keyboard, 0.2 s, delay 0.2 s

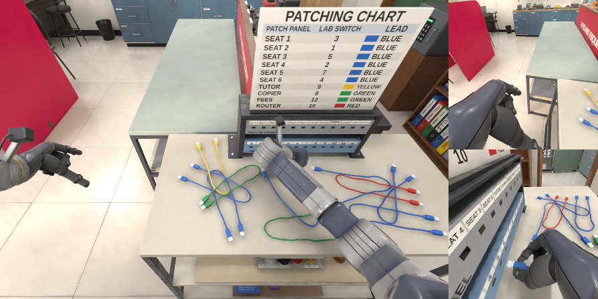R 246 600 530, 3 77 64, 99 5 -12, 3, tips 17 33 125, 17 57 126, 6 46 62, -10 43 56, -22 42 51. L -368 434 343, 45 85 28, 53 0 -85, 72, tips 15 12 123, 15 -106 124, 6 -44 74, -10 -40 66, -21 -39 60. Base. Head 0 47. Camera 1495, 0 73 68, 100 0 0

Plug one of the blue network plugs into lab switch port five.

R> r1 w7 q2 l2 x3
